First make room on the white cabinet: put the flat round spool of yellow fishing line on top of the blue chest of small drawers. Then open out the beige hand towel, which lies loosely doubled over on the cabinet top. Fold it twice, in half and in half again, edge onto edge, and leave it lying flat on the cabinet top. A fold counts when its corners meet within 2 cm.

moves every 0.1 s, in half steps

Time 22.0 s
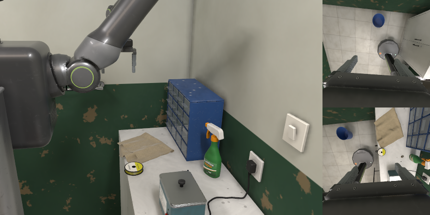C519 R457560523500600500598500522110e495477467 L294560476500600500597500522110e279473412

R500498496 L499500497
R500494496 L499494497
R501480498e496480502 L499480497e502480501
R501466498e495462504 L500466496e501464503
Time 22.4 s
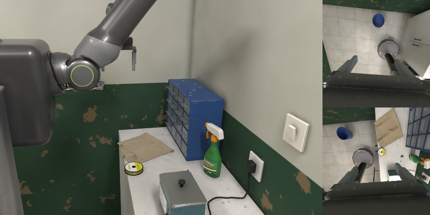C519 R457558523500600500598500522110e495476466 L294558476500600500597500522110e279472411

R500464496e497458505 L500464496e501458505
R500474496e498470503 L500474496e501468505
L499488497
hold
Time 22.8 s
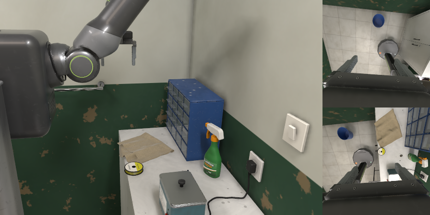C519 R457553522500600500597500522110e495469467 L294553476500600500597500522110e279465412

hold
hold
hold
hold
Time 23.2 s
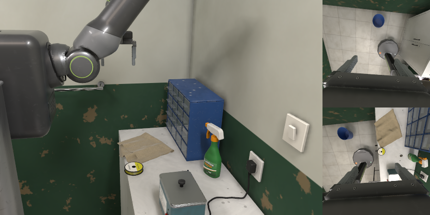C519 R457553523500600500598500522110e495470467 L294553476500600500597500522110e279466412

R498498496501502503500
R493502496500506504500
R488504497499512509500
R480506497499518513500
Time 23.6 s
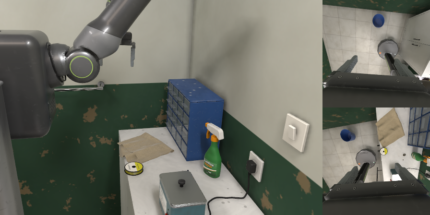C519 R455553523495600500599505516110e496470467 L294553476500600500597500522110e279466412

R473508495496522518500
R468510495494528522500
R460508497492536528500
R454506498490542532500
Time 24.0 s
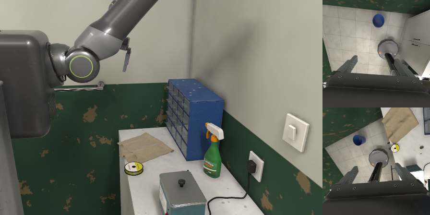C519 R447555522476597498597524491110e499474469 L294553476500600500597500522110e279466412

R451504500485548533500
R448500501480554537500
R445496506476560539500
R445492509471564543500
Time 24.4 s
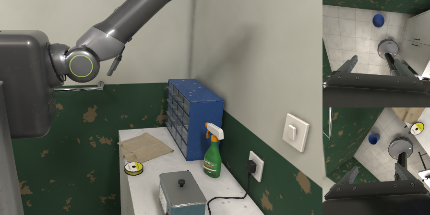C519 R435556524449586499573543447110e504479471 L294553476500600500597500522110e279466412

R450486514463568545500
R453480520457572548500
R459478529449576549500
R468478534441578551500
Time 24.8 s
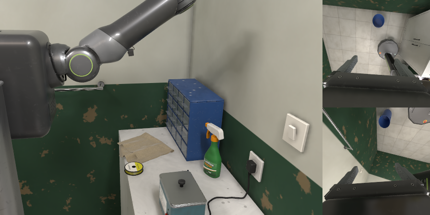C519 R425552530423563509515532406110e511489473 L294553476500600500597500522110e279466412

R476478539433578553500
R487480544426578556500
R501486548421578557500
R514494550415578559500
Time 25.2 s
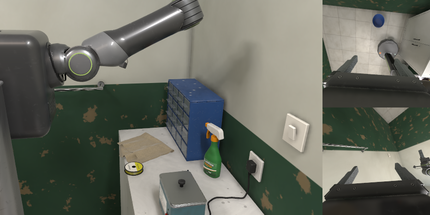C519 R423549541413538530457468416110e518500475 L294553476500600500597500522110e279466412

R525504551409576562500
R535518550407574565500
R545530549407574565500
R553542544408572563500
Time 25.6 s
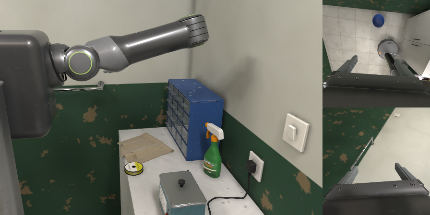C519 R431554553422528556461408491110e523514474 L294553476500600500597500522110e279466412

R555554536413572562500
R557564525414572560500
R557572514416570561500e511564486 Le501498503
R552582499416570561500
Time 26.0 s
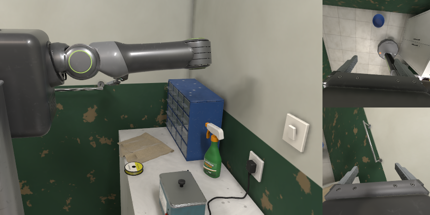C519 R442567559440536571511416553110e527531470 L294553476500600500597500522110e278465412

R546588486417570560500
R542590474419568556500
R545598464423570547500
R552600461431568533500
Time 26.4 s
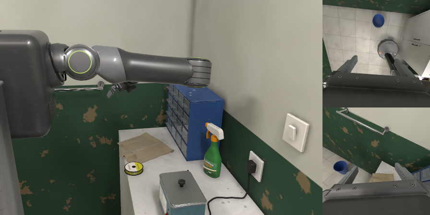C519 R454591554461562567575480562110e528546467 L294553476500600500597500522110e279465412

R556594462440562518500
R556586457446554507500
R551576451451550503500
R544570447454548502500
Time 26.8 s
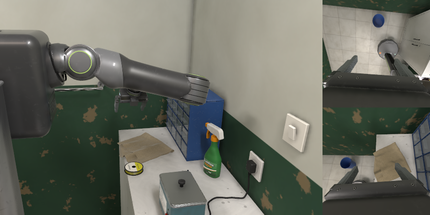C519 R465610544481584550596505529110e526559463 L294553476500600500597500522110e279465412

R537562443458544500500
R532554440461540499500
R525546440463536499500
R519540441466532498500
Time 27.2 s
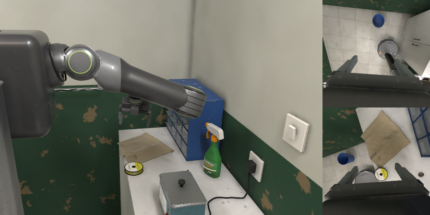C519 R471621533491595530600509500110e523568461 L294553476500600500597500522110e279465412

R516532447470528496500
R511526451473524495500
R508520456476522497500
R507516462480518497500
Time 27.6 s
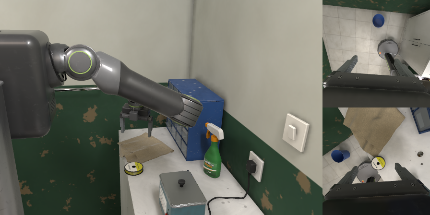C519 R474628522498600509597504477110e520576459 L294553476500600500597500522110e279465412

R505512468483514497500
R502508473488510497500
R501504482492506498500
R502502489496504500500
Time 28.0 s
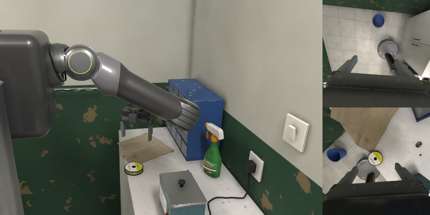C519 R475630517500600500595500470110e519579459 L294553476500600500597500522110e279465412

hold
R499498497
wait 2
R499498497
hold
R499498495
R499496495
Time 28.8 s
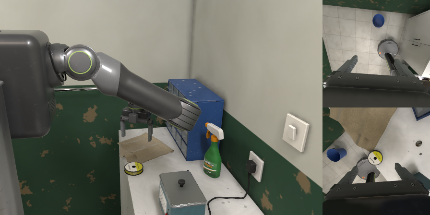C519 R475630517500600500595500470110e519578458 L294553476500600500597500522110e279465412

hold
hold
hold
R497520493
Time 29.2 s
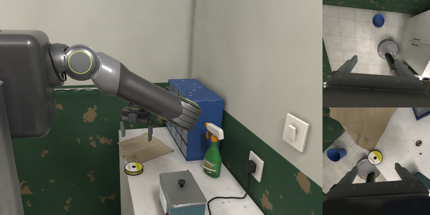C519 R475630517500600500595500470110e519578458 L294553476500600500597500522110e279465412

R495546490
R490568485
R489582484
R489586484
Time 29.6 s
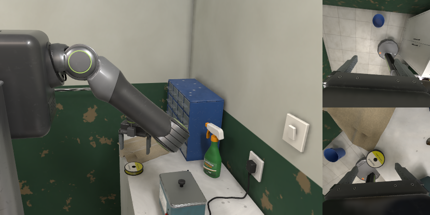C519 R473646514500600500595500470110e509593451 L294553476500600500597500522110e279465412

R491578488501500498500
R495556492
R498534496
R499516497
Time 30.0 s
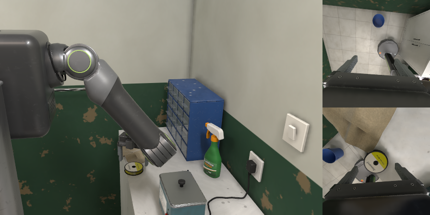C519 R472658513500600500595500470110e500603445 L294553476500600500597500522110e279465412

hold
hold
R501498498
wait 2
R500498500
hold
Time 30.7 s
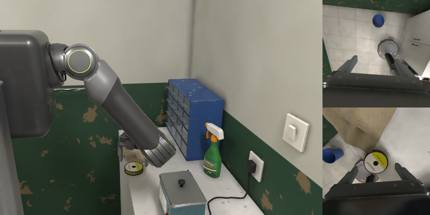C519 R472658513500600500595500470110e499604445 L294553476500600500597500522110e279465412

hold
R501500498
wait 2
R499500497
R499506497
R501510498
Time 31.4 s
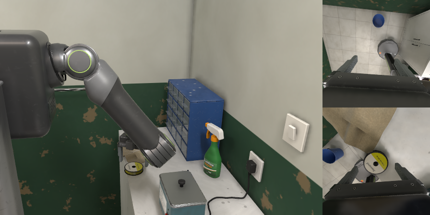C519 R472658513500600500595500470110e499604445 L294553476500600500597500522110e279465412

R501510498
R499510497
R499510497
R501510498
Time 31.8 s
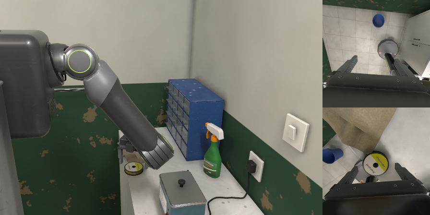C519 R473661513500600500595500470110e497605444 L294553476500600500597500522110e279465412

R501510498
R500508500
R500508500
R501510498
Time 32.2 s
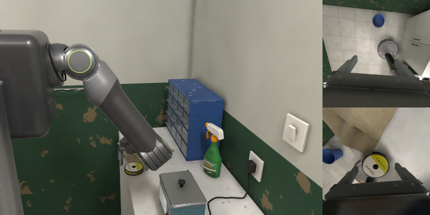C519 R473663513500600500595500470110e496606444 L294553476500600500597500522110e279465412

R499508497
R499504497
hold
hold
R499498497500500500462
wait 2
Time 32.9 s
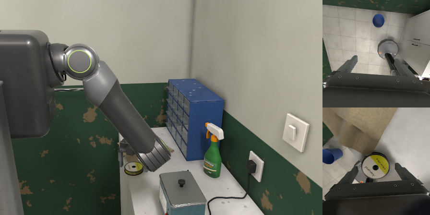C519 R473665513500600500595500470110e495607444 L294553476500600500597500522110e279465412

hold
hold
hold
hold
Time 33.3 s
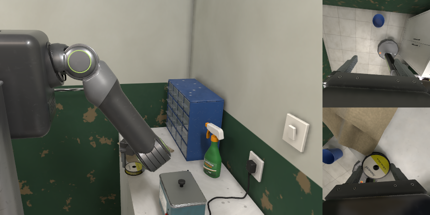C519 R473665513500600500595500470080e495607444 L294553476500600500597500522110e279465412

hold
hold
hold
R504490500500500500492
R510478503
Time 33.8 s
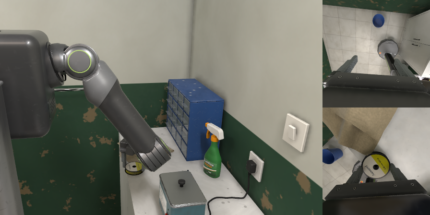C519 R473664513500600500595500470079e496606444 L294553476500600500597500522110e279465412

R516462508
R522448511
R526438516497498501500
R529430522
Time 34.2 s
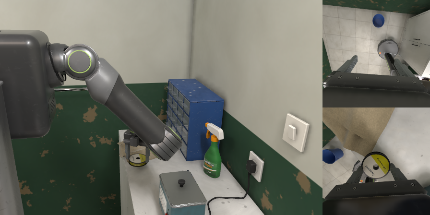C519 R477654516500600499596500470079e506598449 L294553476500600500597500522110e279465412

R534422528498500499500
R537418532497498498500
R536416533494498499500
R536414533494500499500
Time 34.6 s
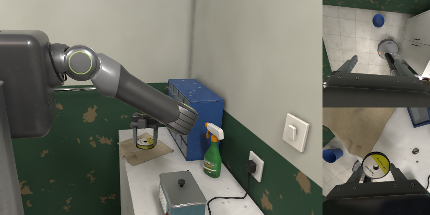C519 R485636523501600496596498471079e518580460 L294553476500600500597500522110e279465412

R538414535497500498500
R538414535497500498500
R538414535
R538414535
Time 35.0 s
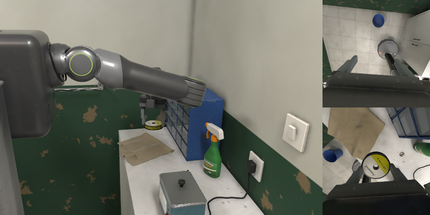C519 R494617532502600493596496471079e524560469 L294553476500600500597500522110e279465412

R539414533498500499500
R542414530
R549416532
R553420532
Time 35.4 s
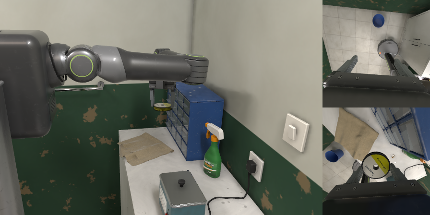C519 R504599540502600492596496471079e526543474 L294553476500600500597500522110e279465412

R555422529
R558424528503502499500
R561440527504502500500
R564460522503500502500
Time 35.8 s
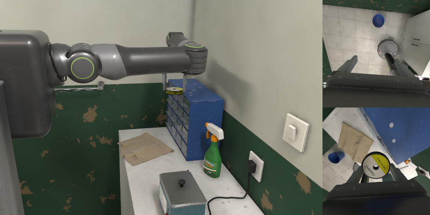C519 R517583547501600494596497471079e525537478 L294553476500600500597500522110e279465412

R570482519504500500500
R575498520505500499500
R573506519507500500500
R568512515507500500500
